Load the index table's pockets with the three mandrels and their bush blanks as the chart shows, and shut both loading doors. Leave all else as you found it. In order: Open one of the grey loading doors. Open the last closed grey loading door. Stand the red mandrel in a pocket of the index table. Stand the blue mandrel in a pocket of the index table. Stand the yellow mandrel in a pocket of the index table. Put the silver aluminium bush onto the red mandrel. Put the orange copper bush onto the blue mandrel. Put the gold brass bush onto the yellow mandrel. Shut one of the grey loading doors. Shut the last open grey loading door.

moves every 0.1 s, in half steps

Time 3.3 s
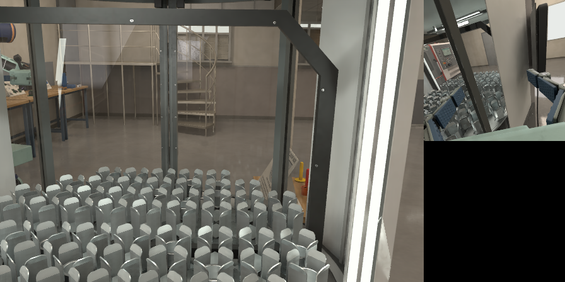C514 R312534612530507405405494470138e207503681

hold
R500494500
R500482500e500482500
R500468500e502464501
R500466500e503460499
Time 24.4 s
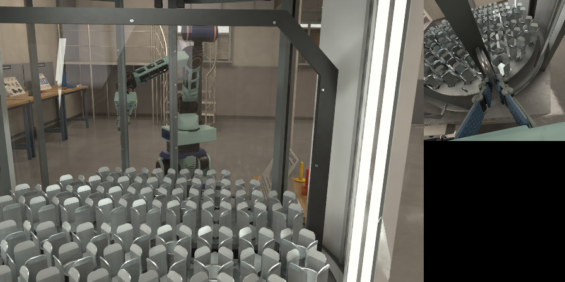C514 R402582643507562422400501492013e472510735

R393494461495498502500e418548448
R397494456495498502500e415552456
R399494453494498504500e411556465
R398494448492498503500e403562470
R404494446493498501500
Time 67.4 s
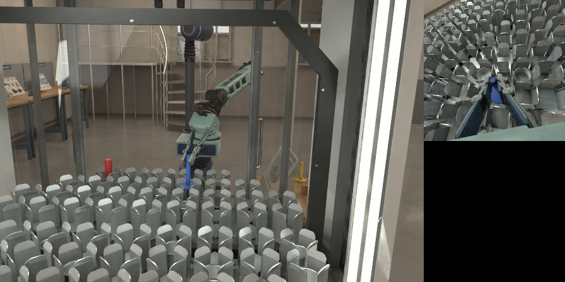C514 R482597568466572439413500549015e547524685

R501552503
R502548501
R500538500
R499528502
R499514502
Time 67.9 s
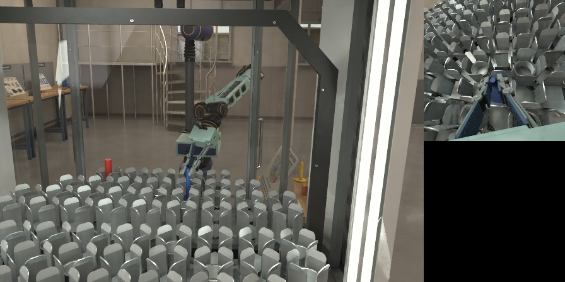C514 R482608568465572440413500550015e547527682

R502508501
hold
hold
R501504498500500500527
hold
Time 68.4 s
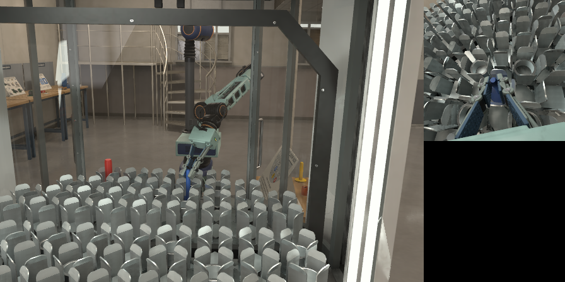C514 R482609568466572440413500550017e547527681

hold
R500500500
hold
hold
R503490504
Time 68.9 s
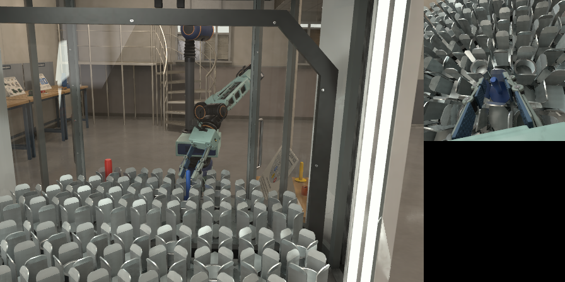C514 R482609568466572440413500550042e547527681

R507472512e504484520
R515452525
R523436535
R535438552503498499505
R554456569503496499500
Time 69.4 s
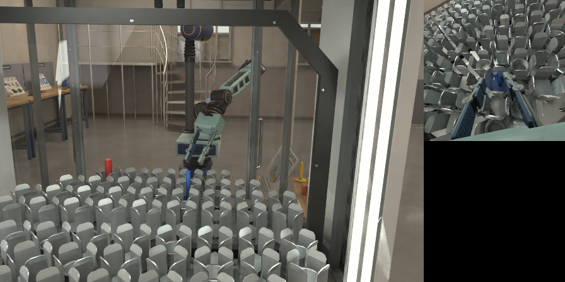C514 R487596576466572440413500549043e550520693

R563472582503494499500
R569480588504494497500
R553488567505496498500
R525496532
R505500504502500501500
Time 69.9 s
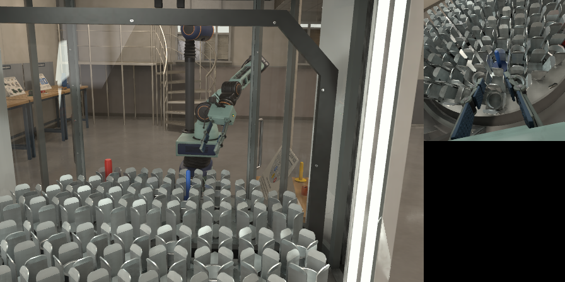C514 R501591594470574440411500545047e556515713

hold
hold
R529490538502496501504
R558482574504494500500
R572478591504492497500
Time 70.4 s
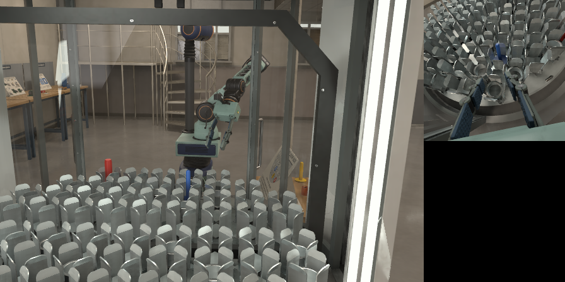C514 R506589601472575440410500543051e559515722

R571482589505492498500e515504609
R570488586505490498500e509510608
R574492588505488498500e507514607
R572496587505486498500e501516602
R573498585507484499503e493518600
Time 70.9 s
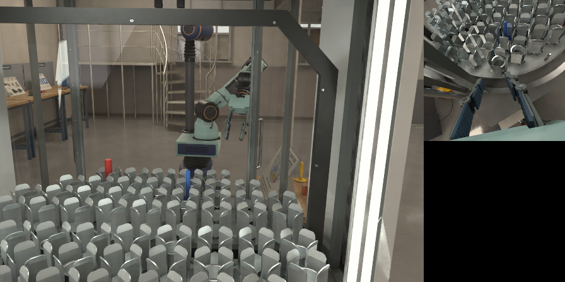C514 R527586628481577440405500531051e560518752

R574502583507482499500e483518598
R577504585507480499504e476518595
R577508585507478499500e468516591
R576510582507476499500
R576514582507474499500
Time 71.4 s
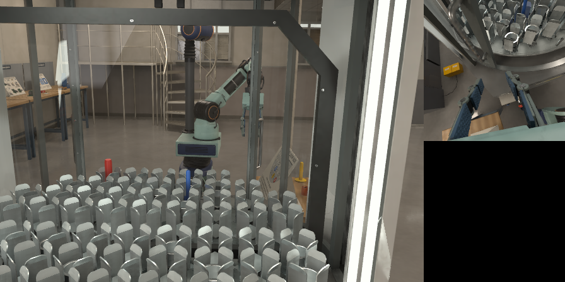C514 R547587651493581441401500511055e552523777

R578516583507472499500
R578518583507470499500
R579518581509470500500
R578520579508468502500
R580522579506466501500e446492534
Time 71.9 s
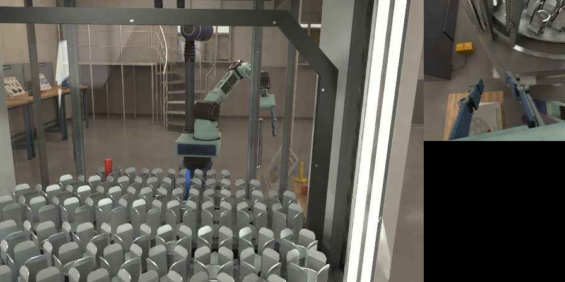C514 R568592673508584446401499483055e540526794

R578524579507466499500
R577526580509466500500
R575526579506468501500
R576526584505468503500
R570526586506468501500
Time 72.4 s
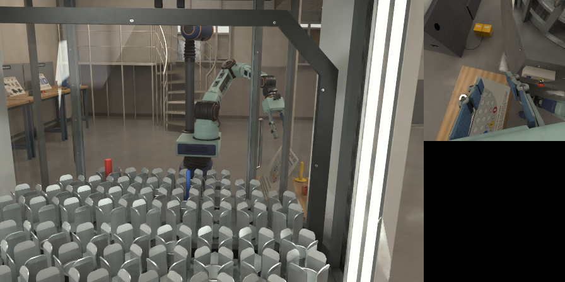C514 R588599696522587455411499454055e528526801

R568526585504470500500
R565526588503472499500
R563526591503472499500
R559526592501474498500
R558526593499476497500
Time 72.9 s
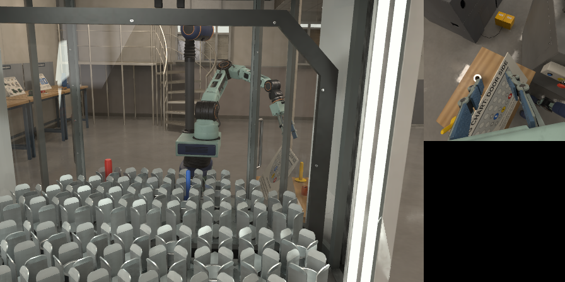C514 R605606720532587463426499433055e521528806

R553526595499478497500
R549526598499480497500
R544526600498482495500
R540526603496484494500
R536524603496486494500
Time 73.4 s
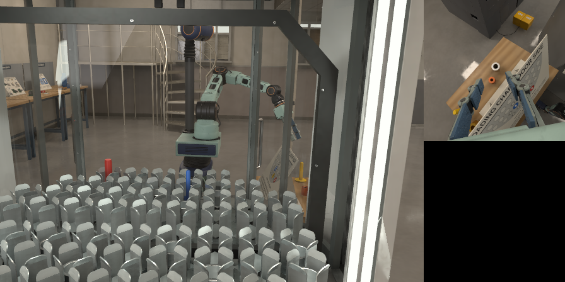C514 R616613745540585466437499423055e513536813

R532526606495488491500
R526526605495492491500
R522526608493494490500
R521526607493494490500
R520528604494494489500
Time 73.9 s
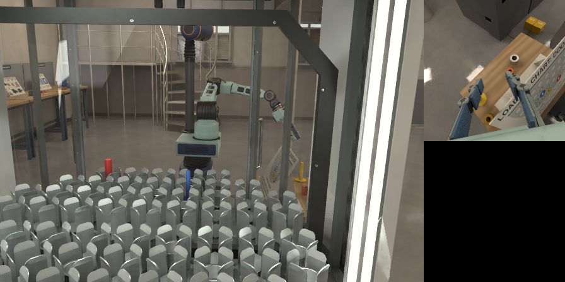C514 R622620773549579464442499418055e503553822

R521532607494494489500
R521536602493496490500
R522552594493496490500
R521568583495494491500
R520584562497494492500
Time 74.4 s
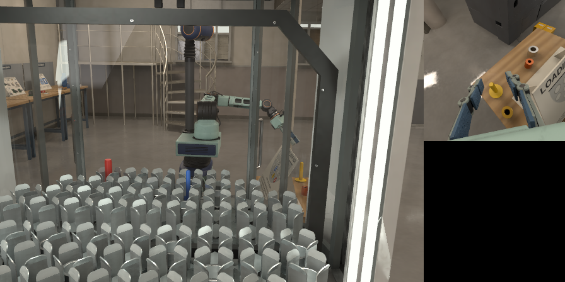C514 R628633800558572461445499416055e499574825

R519594544
R516586523499498497500
R510570507
R504550500
R503532499
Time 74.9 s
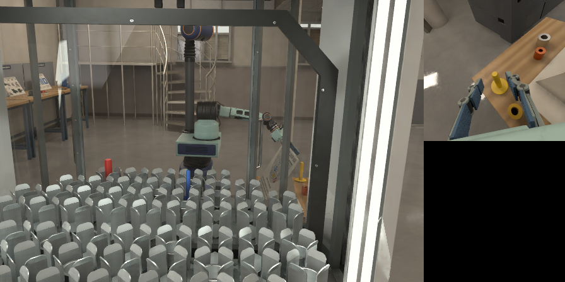C514 R631654806560569461446499416055e502590824

R503514499
R500504500
hold
hold
R517522488503500499500
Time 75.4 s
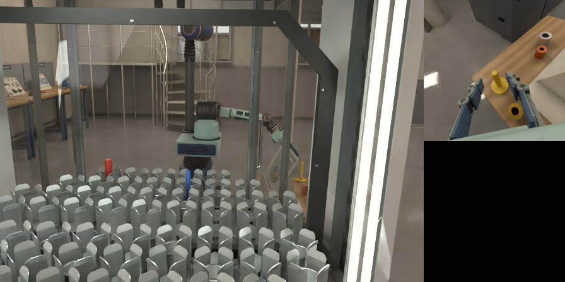C514 R631656806561570461447500415055e502590824

R532544475
R539556469
R534552479
R526540483
R516524490
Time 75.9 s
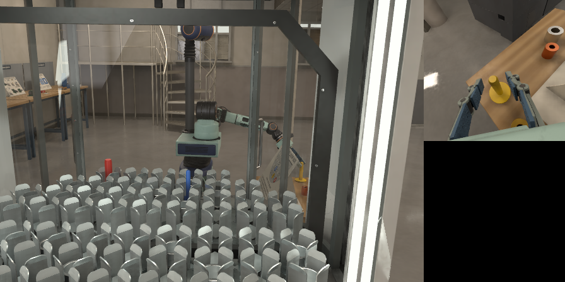C514 R640668800560570462446500416055e512597822

R508512497
R503506499
R501502498
hold
hold
R500500500500500500460
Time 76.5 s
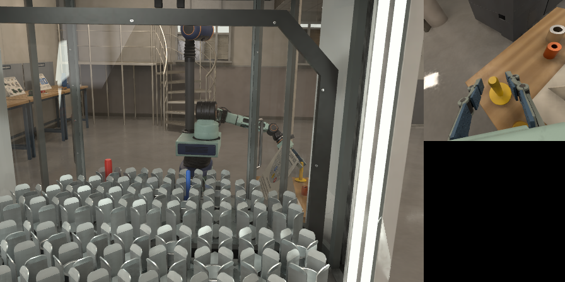C514 R641669799561570462447500415055e513598821

R500500500500500500460
R500500500500500500460
R500500500500500500460
R500500500500500500463
hold
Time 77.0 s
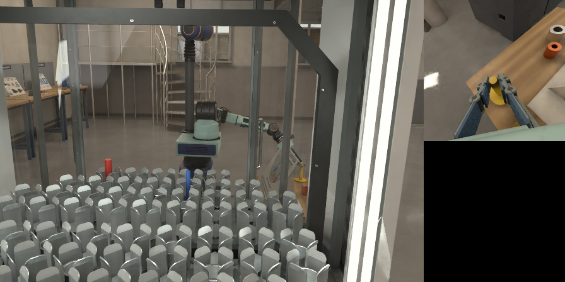C514 R641669799561570462447500415021e513598821

hold
hold
hold
hold
R500484500
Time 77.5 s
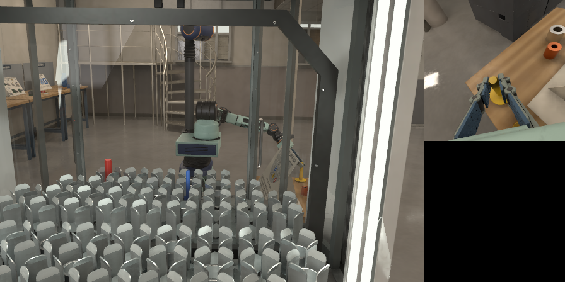C514 R641669799561570462447500416020e513598821

R498464499
R494432493
R486408487499500497500
R483394481e472440513
R480392477e473442510
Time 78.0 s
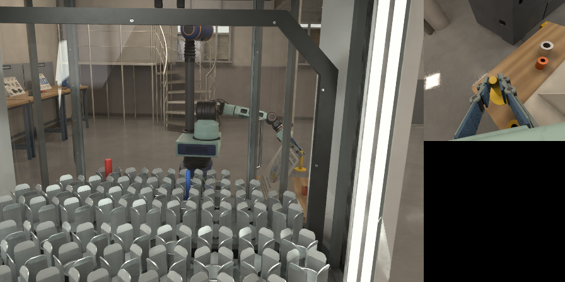C514 R638651797562569462447501415020e509586824

R481392475
R480394477
R477392474
R476396471498502499500
R475400459498506499500
